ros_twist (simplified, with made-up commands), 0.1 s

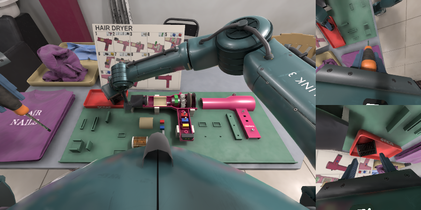R 511 185 83, 45 39 -81, -66 75 -1, 64. L 295 331 284, 1 0 -100, -86 50 -1, 29. Base. Head 0 52. Camera 105 0 508, 62 0 -78, 0 -100 0

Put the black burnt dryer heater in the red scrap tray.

right_twist: {linear: {x: -0.048, y: -0.039, z: 0.089}, angular: {x: -0.04, y: 0.21, z: -0.26}}
right_gripper: {position: 0.064}
left_twist: {linear: {x: 0.000, y: 0.000, z: 0.000}, angular: {x: 0.00, y: 0.00, z: 0.00}}
left_gripper: {position: 0.000}
cmd_vel: {linear: {x: 0.000, y: 0.000}, angular: {z: 0.00}}
head: {pan: 0.00, tilt: 0.00}
